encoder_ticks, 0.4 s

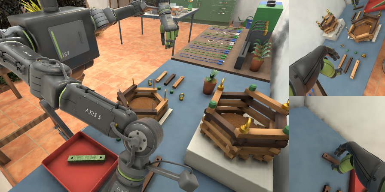R joints 87 7 -113 12 75 -87 98, 663 -338 46, -1 0 -100, -1 -100 0, 34, tips 15 23 125, 24 72 126, 6 72 126, -10 40 66, -21 39 60. L joints 123 86 -105 118 102 -68 -2, 404 327 202, 0 -1 -100, -82 57 0, 34, tips 15 -22 124, 24 -71 125, 7 -71 125, -10 -40 66, -21 -39 60. Torso joints 393. Base. Camera 758 -379 482, -45 64 -62, 83 56 -3
3036,2127,762,2189,2907,1061,3168,34,15,23,125,24,72,126,6,72,126,-10,40,66,-21,39,60,3450,3029,852,3385,3213,1277,2025,34,15,-22,124,24,-71,125,7,-71,125,-10,-40,66,-21,-39,60,393,0,0,2048

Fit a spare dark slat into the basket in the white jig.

3029,2130,762,2192,2904,1071,3168,34,15,23,125,24,72,126,6,72,126,-10,40,65,-21,39,59,3450,3029,852,3385,3213,1277,2026,35,15,-21,124,24,-72,125,7,-72,125,-10,-40,65,-22,-39,59,393,0,0,2048
